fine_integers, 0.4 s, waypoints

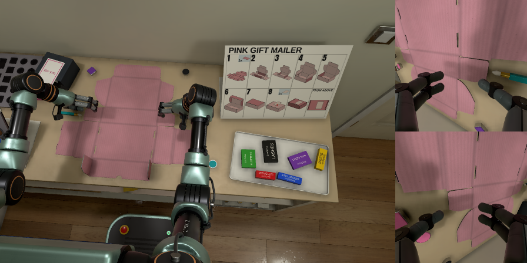R 574 -147 54, 10 47 -88, -4 88 47, 60, tips 0 -39 138, 12 37 138, -12 38 138. L 578 176 55, 9 -47 -88, 6 88 -46, 59, tips 0 39 137, 12 -38 138, -12 -38 138. Base. Camera 165 -270 1004, 34 2 -94, 7 -100 0
57356,-14654,5448,-276,29462,7424,5981,0,-3916,13755,1152,3740,13804,-1152,3810,13839,57820,17631,5533,490,29513,-7286,5917,0,3868,13749,1152,-3764,13812,-1151,-3755,13831,0,0,0

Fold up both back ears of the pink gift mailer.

58370,-13146,2921,-270,29500,7272,5965,0,-3974,13728,1152,3726,13753,-1151,3764,13813,58450,19040,2914,605,29512,-7465,5921,0,3914,13753,1151,-3753,13813,-1152,-3729,13807,6,-1,-1
